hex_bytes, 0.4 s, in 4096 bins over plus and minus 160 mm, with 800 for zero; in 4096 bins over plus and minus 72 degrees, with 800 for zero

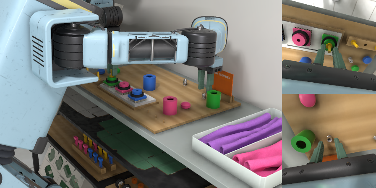R 231 556 1411, 0 100 0, -57 0 82, 31. L -107 529 1510, 1 100 1, -56 0 83, 21. Base. Camera 612, 0 38 92, 100 0 0

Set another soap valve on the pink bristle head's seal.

800800800800800800B8D7FD8206EA800800800CE0800800800
